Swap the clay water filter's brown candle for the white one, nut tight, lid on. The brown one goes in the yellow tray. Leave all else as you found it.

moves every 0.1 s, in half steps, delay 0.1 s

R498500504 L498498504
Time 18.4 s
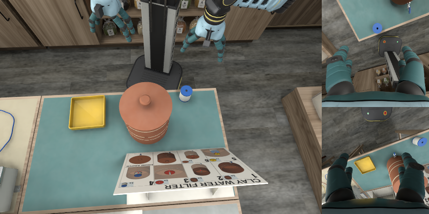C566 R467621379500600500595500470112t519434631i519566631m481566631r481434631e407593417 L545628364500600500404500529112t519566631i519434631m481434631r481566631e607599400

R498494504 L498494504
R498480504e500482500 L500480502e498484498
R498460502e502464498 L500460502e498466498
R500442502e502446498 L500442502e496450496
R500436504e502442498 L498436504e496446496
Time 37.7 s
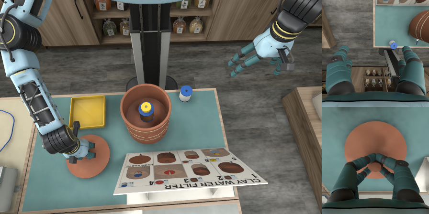C566 R435689287499600499600501506000t519496628i519506629m481517630r481483630e409600350 L577613336500600500400500493112t519566631i519434631m481434631r481566631e623584392

hold
hold
R499494502
hold
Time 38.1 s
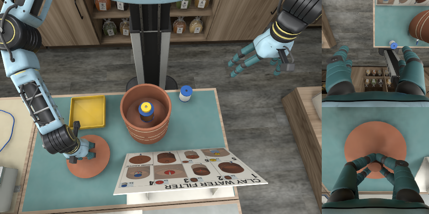C566 R435689286499600499600501506000t519496628i519506629m481517630r481483630e409600350 L577613336500600500400500493112t519566631i519434631m481434631r481566631e623584392

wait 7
Rt499518488i500470477
hold
Rt499517488i500471477
R500496504
R500498504t499518488i500470477
R500502504t499515490i500473480m500467480r500535479
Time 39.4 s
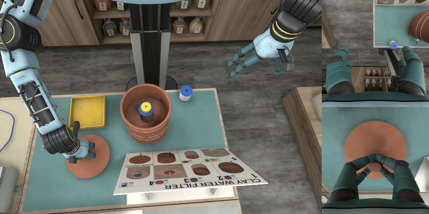C566 R435689286499600499600501506000t519496627i519506628m481517630r481483630e409600350 L577613336500600500400500493112t519566631i519434631m481434631r481566631e623584392

Rt499501498i500490493m500482492r500519491
Rt499481503i500514502m500504500r500496499
Rt499476504i500525503m500514501r500486501
Rt500473503i500528503m500516501r500485501
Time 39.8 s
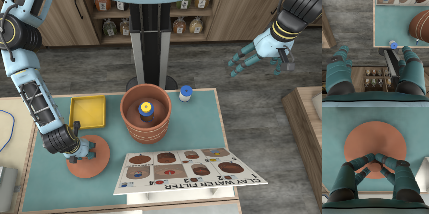C566 R435689287499600499600501506019t518481630i519516630m481521630r481478630e409600350 L577613336500600500400500493112t519566631i519434631m481434631r481566631e623584392

Rt500486501i500519501r500487501
Rt500496500i500507500m500505500r500495500
Ri500501500m500501500r500499500
Ri500499500m500499500r500501500
hold
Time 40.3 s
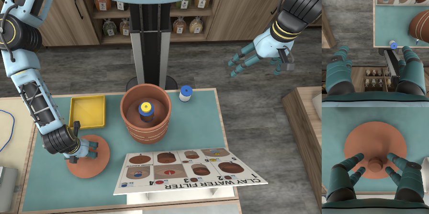C566 R435689287499600500600501506047t518468631i519532631m481532631r481468631e409600350 L577613336500600500400500493112t519566631i519434631m481434631r481566631e623584392

Ri500499500r500501500
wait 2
R499492502 L489500500t500497501i500504501m500504501r500496501
R499484502m500501500 L478500499t500491503i500514504m500514504r500486504e492504479
R499472502 L463502494t500495500i500505500m500505500r500495500e487506466
R499462502t500499500i500501500r500499500 L449504491t500492499i500507499m500507499r500493499e481504454
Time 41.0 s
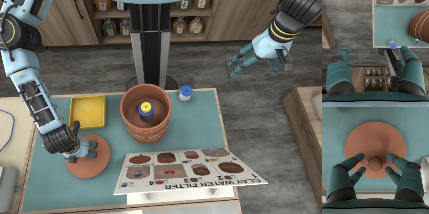C566 R436687287499600500600501506047t518468631i519532631m481532631r481468631e408599350 L575613335500600500400500493101t519560633i519442633m481442633r481558633e622584389

R498450504 L431508487t500498500i500505501m500505501r500495501e475504443
R499440502t500498500i500502500m500501500r500498500 L417510485t500487502i500521502m500521502r500479502e470502434
R498436504 L409510483t500493499i500506499m500506499r500494499e465496427
R498432504m500502500 L405510482t500494498i500503497m500503497r500497497e461492426
